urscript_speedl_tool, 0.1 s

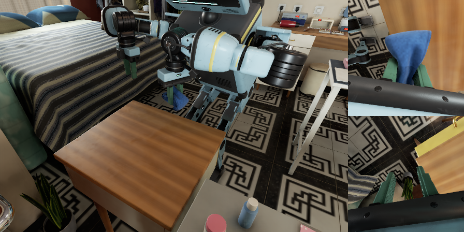R -186 350 807, 0 100 0, 65 0 -76, 42. L 6 371 622, 0 100 0, -85 0 -53, 26. Base. Camera 620, 0 58 81, 100 -1 0

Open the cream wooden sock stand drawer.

speedl(in_tool([0.000, 0.000, 0.000, 0.00, 0.00, 0.00]), a=5) # right
rq_move(158) # right
speedl(in_tool([0.000, 0.000, 0.000, 0.00, 0.00, 0.00]), a=5) # left
rq_move(196) # left
set_base([-0.025, 0.000, 0.00])
